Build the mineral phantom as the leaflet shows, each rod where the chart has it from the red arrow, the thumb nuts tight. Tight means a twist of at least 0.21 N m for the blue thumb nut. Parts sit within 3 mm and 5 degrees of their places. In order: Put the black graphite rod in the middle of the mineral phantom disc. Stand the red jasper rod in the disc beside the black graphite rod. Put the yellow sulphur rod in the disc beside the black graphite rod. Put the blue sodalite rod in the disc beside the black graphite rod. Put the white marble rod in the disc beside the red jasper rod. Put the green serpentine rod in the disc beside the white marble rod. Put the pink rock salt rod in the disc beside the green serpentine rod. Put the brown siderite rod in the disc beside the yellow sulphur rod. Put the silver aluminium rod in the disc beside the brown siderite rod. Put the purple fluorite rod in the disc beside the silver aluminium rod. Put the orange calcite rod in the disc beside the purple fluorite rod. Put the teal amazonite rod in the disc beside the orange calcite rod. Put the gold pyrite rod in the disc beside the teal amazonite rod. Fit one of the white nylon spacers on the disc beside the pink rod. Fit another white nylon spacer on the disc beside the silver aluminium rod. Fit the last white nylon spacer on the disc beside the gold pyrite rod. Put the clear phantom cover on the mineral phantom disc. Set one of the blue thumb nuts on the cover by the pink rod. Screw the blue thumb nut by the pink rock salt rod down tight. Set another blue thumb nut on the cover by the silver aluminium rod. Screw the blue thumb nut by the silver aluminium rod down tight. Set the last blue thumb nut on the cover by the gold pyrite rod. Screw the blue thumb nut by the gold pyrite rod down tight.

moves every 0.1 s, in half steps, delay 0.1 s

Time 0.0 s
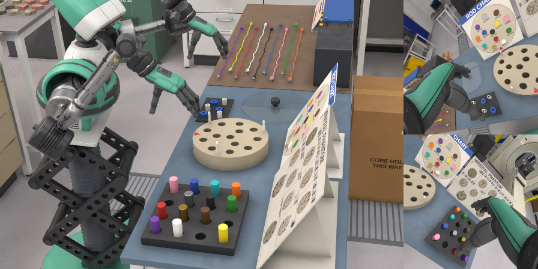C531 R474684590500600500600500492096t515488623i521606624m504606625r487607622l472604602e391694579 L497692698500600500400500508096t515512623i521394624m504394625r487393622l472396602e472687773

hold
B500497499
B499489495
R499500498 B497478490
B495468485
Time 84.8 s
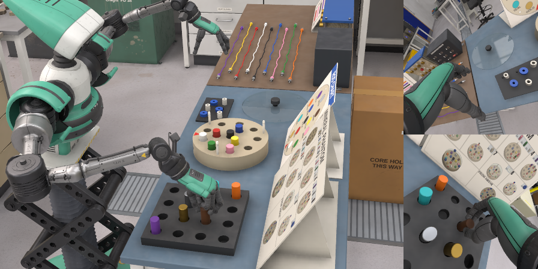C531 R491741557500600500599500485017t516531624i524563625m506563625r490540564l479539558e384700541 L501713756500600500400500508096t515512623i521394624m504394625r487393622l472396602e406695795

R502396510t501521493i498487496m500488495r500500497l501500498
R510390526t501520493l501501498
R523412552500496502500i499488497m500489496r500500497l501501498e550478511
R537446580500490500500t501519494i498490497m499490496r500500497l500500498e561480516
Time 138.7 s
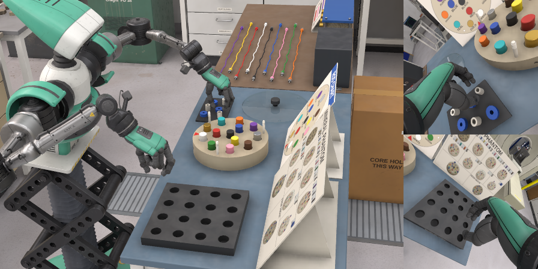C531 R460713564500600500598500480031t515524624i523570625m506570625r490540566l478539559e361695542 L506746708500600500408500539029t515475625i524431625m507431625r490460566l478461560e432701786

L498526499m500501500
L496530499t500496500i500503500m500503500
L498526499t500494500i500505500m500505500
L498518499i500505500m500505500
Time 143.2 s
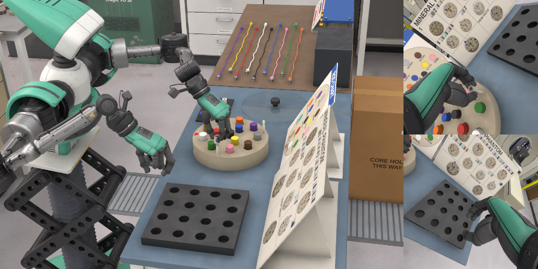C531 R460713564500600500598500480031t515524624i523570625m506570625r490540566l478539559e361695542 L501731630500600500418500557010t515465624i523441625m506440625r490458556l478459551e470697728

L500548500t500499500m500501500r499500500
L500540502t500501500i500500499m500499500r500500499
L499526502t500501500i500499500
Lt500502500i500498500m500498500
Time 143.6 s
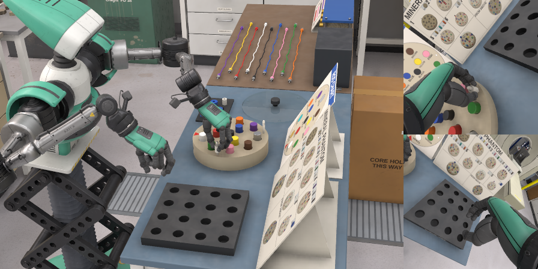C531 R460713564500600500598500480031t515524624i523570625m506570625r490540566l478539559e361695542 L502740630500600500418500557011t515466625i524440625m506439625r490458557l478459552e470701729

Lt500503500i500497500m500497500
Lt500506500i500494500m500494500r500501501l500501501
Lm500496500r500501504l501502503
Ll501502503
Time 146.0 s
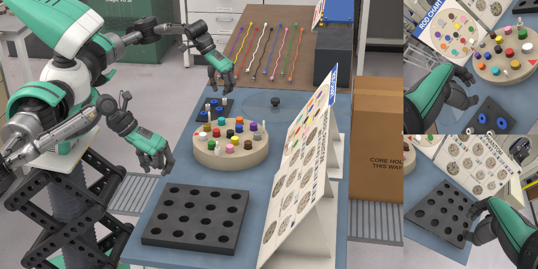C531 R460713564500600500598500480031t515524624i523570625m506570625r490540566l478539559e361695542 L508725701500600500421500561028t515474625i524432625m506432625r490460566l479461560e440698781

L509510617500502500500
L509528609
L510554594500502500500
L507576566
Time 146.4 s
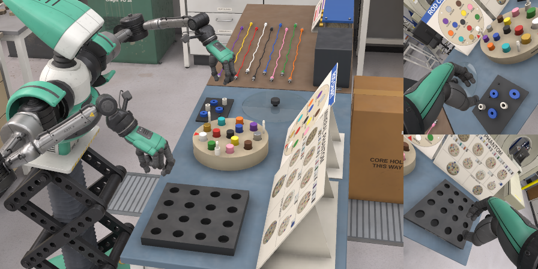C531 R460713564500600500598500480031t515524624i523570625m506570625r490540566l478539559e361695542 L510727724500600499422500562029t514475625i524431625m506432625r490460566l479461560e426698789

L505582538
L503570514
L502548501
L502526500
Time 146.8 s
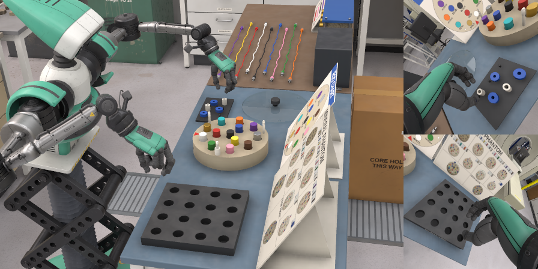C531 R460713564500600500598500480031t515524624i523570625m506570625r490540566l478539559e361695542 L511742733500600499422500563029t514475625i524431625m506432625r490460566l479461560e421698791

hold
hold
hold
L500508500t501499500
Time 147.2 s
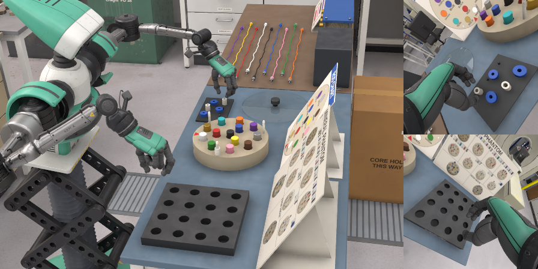C531 R460713564500600500598500480031t515524624i523570625m506570625r490540566l478539559e361695542 L511745733500600500422500563029t514475625i524431625m506432625r490460566l479461560e421698791

L500516500t501498500i500502500m500501500
L500528500t501495499i500501500m500502499l500500499
L500530500t500497500m500502500l500500499
L500528500t500495500i500504500m500505500l499500500
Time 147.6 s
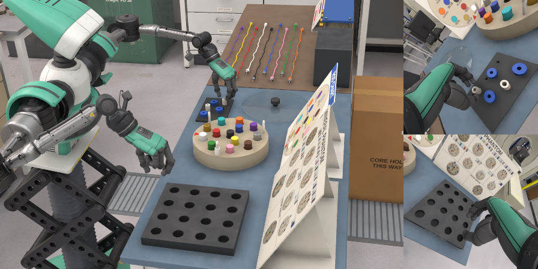C531 R460713564500600500598500480031t515524624i523570625m506570625r490540566l478539559e361695542 L511749733500600500422500563025t515472624i524432625m506433625r490460566l479461559e421699791

L498518500l500500501
L498508500t500496500i500504500m500505500
Lt500496500i500504500m500505500l501500500
L500500500i500504500
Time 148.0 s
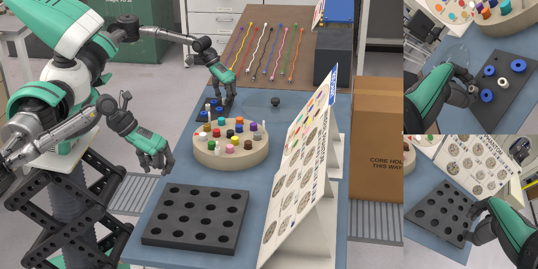C531 R460713564500600500598500480031t515524624i523570625m506570625r490540566l478539559e361695542 L511752733500600500422500563016t515468624i524437625m506438625r490460566l479461560e421699791

Li500504500
Lt500494498i499502499m500503498r500500499l500500499
L500490500t501489496i499503498m500505497r500500497l500500497
L500474500t501489496m500504498
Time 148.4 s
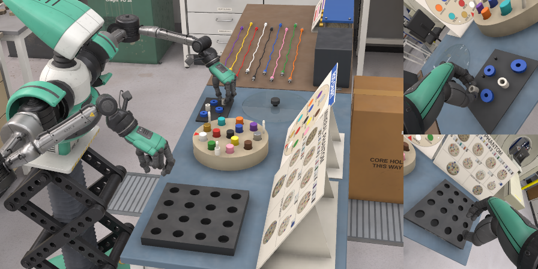C531 R460713564500600500598500480031t515524624i523570625m506570625r490540566l478539559e361695542 L511752733500600500422500563011t515466624i523439625m506441625r490460565l479461559e421699791

L501444498i500504499m500504499r500500497
L501414498t500489497i499506499m500506498r500500497l501499497
L505392486t500488496i499507498m500507497
L510388473t500487496i499508498m500508497r500500497
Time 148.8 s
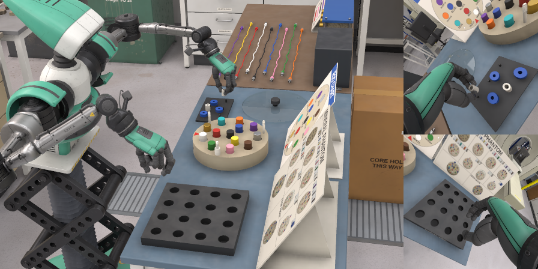C531 R460713564500600500598500480031t515524624i523570625m506570625r490540566l478539559e361695542 L511740733500600500422500563009t516464624i524439625m506441625r490460561l479460556e421698791

L517406451500494502500t500488496i499507498r500500497l500500498e555496479
L527438432500484502500t500489496i499506498m499506497l500500498e563496471
L536468416502474500500t500490497i499505499m499505498r500499498l500500498e573496460
L540490400502472500500t500491498i499504499l500499498e581498450
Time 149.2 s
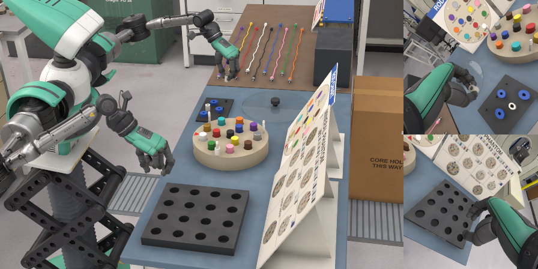C531 R460713564500600500598500480031t515524624i523570625m506570625r490540566l478539559e361695542 L515724722499600500418500557009t515464624i524440625m506441625r491460558l479460553e430697787

L544496391500472500500t500492498r499499499
L545502385500472500500i499503499m500504499r499499499
L545502385500472498500t500494498m500503499l500499499
L543502385500472498500t500495498i499502499r500498499l500499500
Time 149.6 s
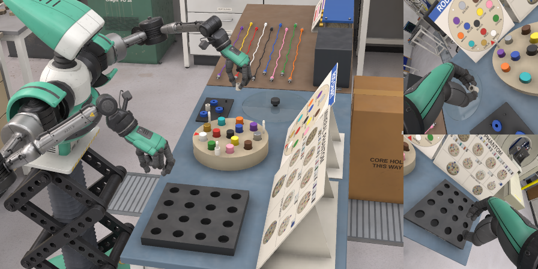C531 R460713564500600500598500480031t515524624i523570625m506570625r490540566l478539559e361695542 L524723701499600500408499540009t515465624i524440625m506441625r490459557l479459551e447697775

L541500386500472498500t500496499i500502499m500502499r500499500
L542500383500472498500t500497499r500499501l500500502
L545502385501472498500t500495499m500503499e557484382
L547502386501472498500t500494498i499502499e546480374
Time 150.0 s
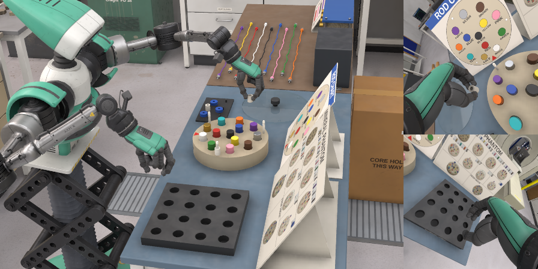C531 R460713564500600500598500480031t515524624i523570625m506570625r490540566l478539559e362695542 L533723678499600500402499522010t515465624i524440625m506441625r490458557l478458552e462696756

L541506402500476498500t500493498i499503499m500504498l501500500e533484386
L530514425500482498500r500500499
L518522455500488498500l500500499
L508530480t500493498i499504499l500500499
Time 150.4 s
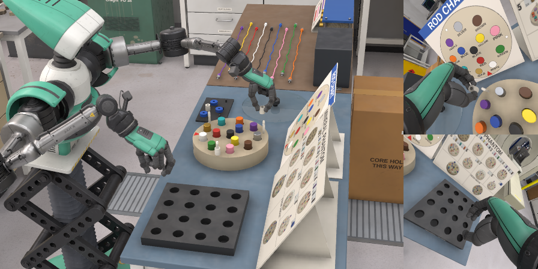C531 R460713564500600500598500480031t515524624i523570625m506570625r490540566l478539559e361695542 L540724660500600500400500507009t515465624i524439625m506441625r490457557l479458552e469693733

L503524495t500492498l500500499
Lm500504498r500499499
hold
L500500500t500493498
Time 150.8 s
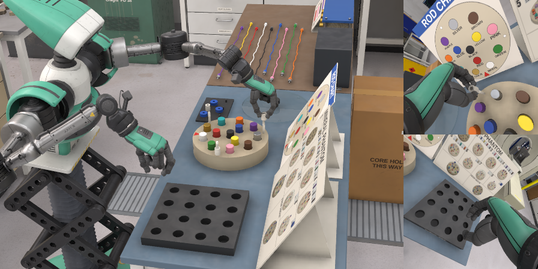C531 R460713564500600500598500480031t515524624i523570625m506570625r490540566l478539559e361695542 L541728658500600500400500505009t515465624i523440625m506441625r490457557l478458551e469695730

hold
Lt500494498i500503499m500503499
L500502502
L500504502
L500506500r500501500
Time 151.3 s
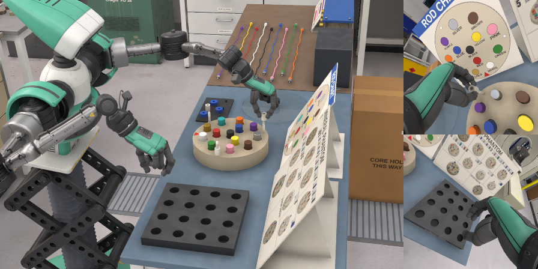C531 R460713564500600500598500480031t515524624i523570625m506570625r490540566l478539559e361695542 L541728658500600500400500505009t515465624i524440625m506441625r490457556l478458551e469695730

L498510500
L498514500
L498518500
L498530500
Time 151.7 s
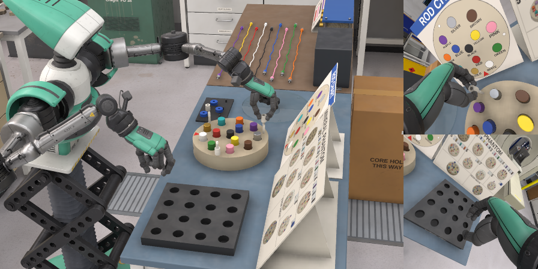C531 R460713564500600500598500480031t515524624i523570625m506570625r490540566l478539559e361695542 L541731658500600500400500505009t515465624i524440625m506441625r490458556l478458551e469696731

L498542499t500495499
L500548498t500498500i500501500m500501500
L500542498t500501500i500499500m500499500
L500526500t500501500i500498500m500498500
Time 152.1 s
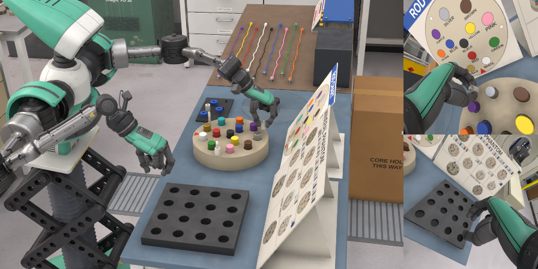C531 R460713564500600500598500480031t515524624i523570625m506570625r490540566l478539559e361695542 L541738658500600500400500505010t515465624i524440625m506441625r490458556l478458551e469699731

Lt500502500i500498500m500498500
Lt500502500i500497500m500497500
Lt500505500i500495500m500494500r500501501l500501501
Lt500505500i500496500r500501504l500502504
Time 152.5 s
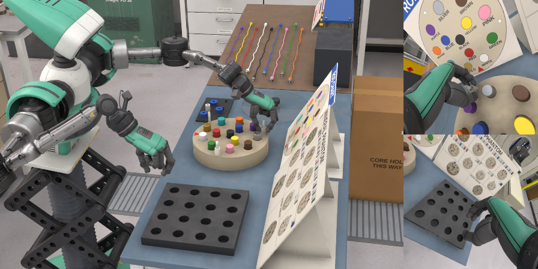C531 R460713564500600500598500480031t515524624i523570625m506570625r490540566l478539559e361695542 L541741658500600500400500505015t515467624i524437625m506438625r490458556l478458551e469701731

Ll500501503
Lt500503500r500501507l501502503
L498490500l501501504
L498476499t500501500r500501505
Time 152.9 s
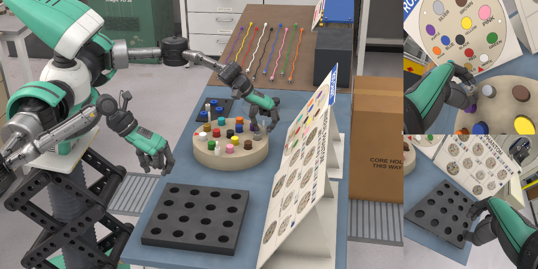C531 R460713564500600500598500480031t515524624i523570625m506570625r490540566l478539559e361695542 L541741658500600500400500505024t515472624i524433625m506433625r490459561l478460555e469701731

L497450503m501500500e500472502
L494424508l500500502
L480420529
L458444557500504502500
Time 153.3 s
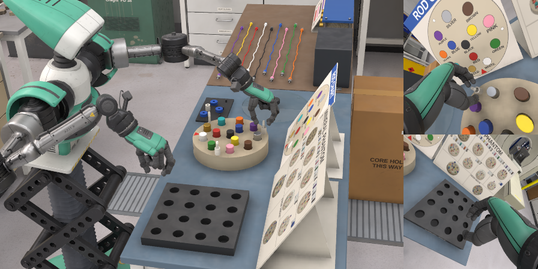C531 R460713564500600500598500480031t515524624i523570625m506570625r490540566l478539559e361695542 L540733659500600500400500505025t515473624i524433625m506433625r490460566l479461558e469696732

L442472584500508502500t500501500m500499500
L433492598500510502500
L431498600500510500500i500499500e453506614
L430502596500510502500e444504610
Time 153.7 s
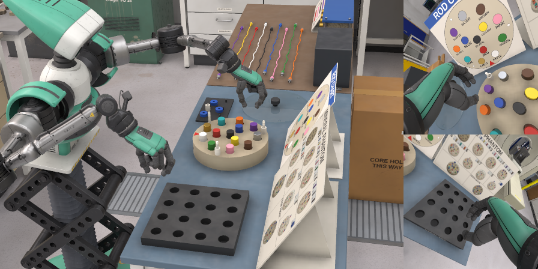C531 R460713564500600500598500480031t515524624i523570625m506570625r490540566l478539559e361695542 L530725673501600500400501509026t515474624i524433625m507433625r490460566l479461559e465695749

L432500594500510502500e436504603
L433504598500508502500e428508597
L433502598500508502500t500501500m500499500e417504593
L432500596500510502500
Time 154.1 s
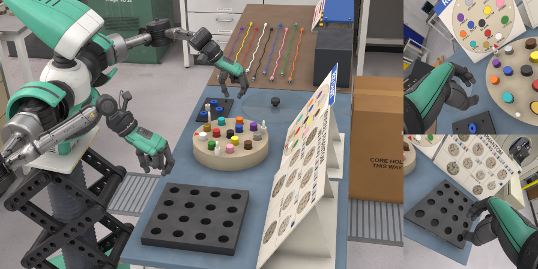C531 R460713564500600500598500480031t515524624i523570625m506570625r490540566l478539559e361695542 L517725692501600500401501516027t515474624i524432625m507432625r490460566l479461559e452696770

L432500594500512502500i500499500
L434508594501512504500
L440526588500510502500
L448554576500506502500
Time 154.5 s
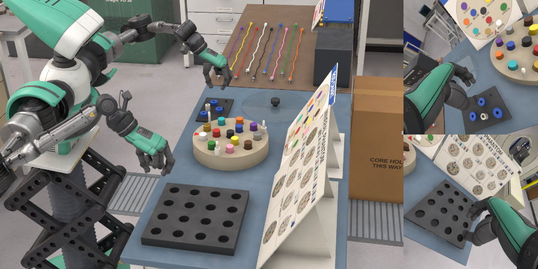C531 R460713564500600500598500480031t515524624i523570625m506570625r490540566l478539559e361695542 L503725711501600500403501523028t515475624i524432625m507431625r490460566l479461559e433697786

L462576556
L481582533
L493570514
L499548504
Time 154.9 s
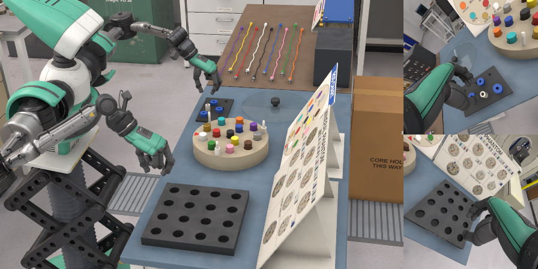C531 R460713564500600500598500480031t515524624i523570625m506570625r490540566l478539559e361695542 L496738722500600500403500525028t515475624i524431625m507431625r490460566l479461559e416697793

L498526500
L500510500
hold
L500500500
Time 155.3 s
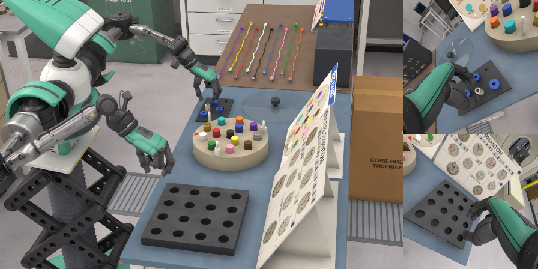C531 R460713564500600500598500480031t515524624i523570625m506570625r490540566l478539559e361695542 L495745723500600500403500525028t515475624i524431625m507431625r490460566l479461559e415697793

hold
hold
L498506499
L498516499t500499500i500501500m500501500
L498528500t501496499i499501500m500502499
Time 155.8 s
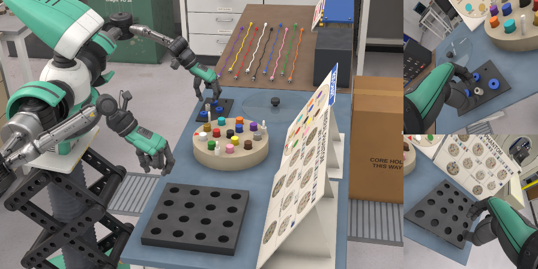C531 R460713564500600500598500480031t515524624i523570625m506570625r490540566l478539559e361695542 L495746723500600500403500525028t515475624i524431625m507431625r490460566l479461559e415697793

L498532500t500497500m500502500
L498528500t500496500i500506500m500505500
L500518500i500509500
Lt500496500i500504500m500505500
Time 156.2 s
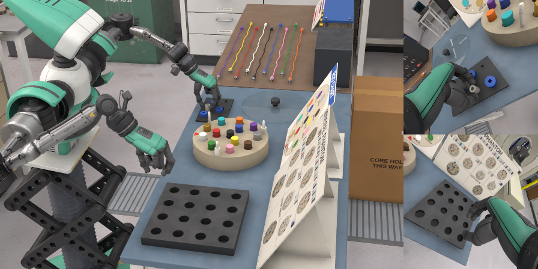C531 R460713564500600500598500480031t515524624i523570625m506570625r490540566l478539559e361695542 L495752723500600500403500525021t515471624i524435625m507435625r490460566l479461559e415697793

Lt500496500i500504500m500505500
Lt500496500
Lt500497499i500501500m500502499
Lt501490497i499504499m499504498r500499498l500499498
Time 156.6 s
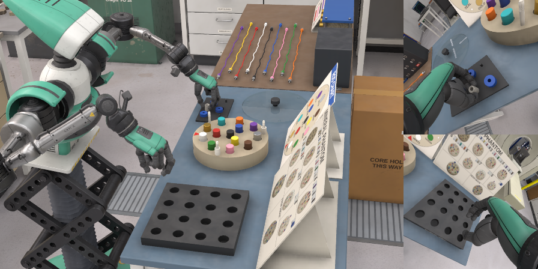C531 R460713564500600500598500480031t515524624i523570625m506570625r490540566l478539559e361695542 L495752723500600500403500525013t515468624i524440625m507440626r490460566l479461559e415697793

L498492499t501494498i499502499m499503498r500500497l501500497
L500478498i499503499l501499497
L500450500t500494499i499504499m500503499r500500497l501499497
L501418504t500492498m500504499r500500497
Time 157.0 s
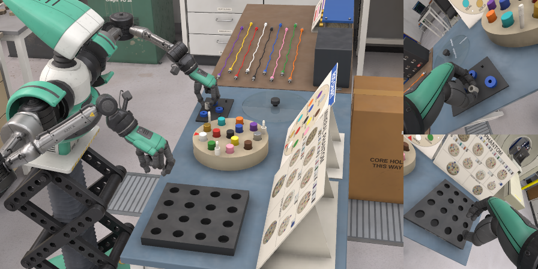C531 R460713564500600500598500480031t515524624i523570625m506570625r490540566l478539559e361695542 L495750723500600500403500525011t515466624i523440625m506440624r490460563l479461556e415697793

L501398496l500500498
L500394482t501490497i500506498m500506498r500500497l500500498
L500410463500508500500l500500498
L503438452500520500500i499506498r500500497l500499498
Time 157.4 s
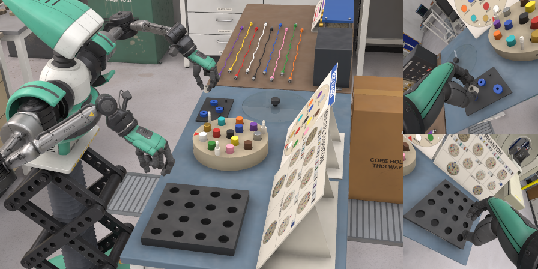C531 R460713564500600500598500480031t515524624i523570625m506570625r490540566l478539559e361695542 L495730721500600500403500525009t515465624i524441625m506441625r491460560l479460554e417696792

L503464444500530502500r500499498l500499498
L502482438500536502500t501492498i499504499m500504499r499499498
L502490428500538500500t500495498i499503499m500502499l500499499e552498477
L502498419498538500500t500495499r499498499e557498470
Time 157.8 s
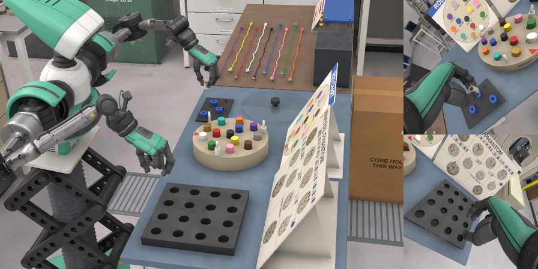C531 R460713564500600500598500480031t515524624i523570625m506570625r490540566l478539559e361695542 L495723709500600501411499545010t515466624i524441625m506441625r490459557l479459552e427697789

L502498413498540500500t500496499r500499500l500500501e560496465
L502500411500540500500i500502499r500499501
L503496417500540498500t501495499
L501500426500538500500i500502500
